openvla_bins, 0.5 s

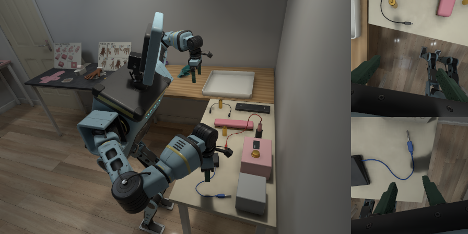R 129 231 866, 11 81 58, -3 59 -81, 50. L 133 -251 1311, 11 81 58, -35 58 -74, 110. Base. Camera 1649, -11 -81 -58

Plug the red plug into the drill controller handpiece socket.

130 133 125 128 127 127 116 129 128 128 128 128 128 255 128 128 128
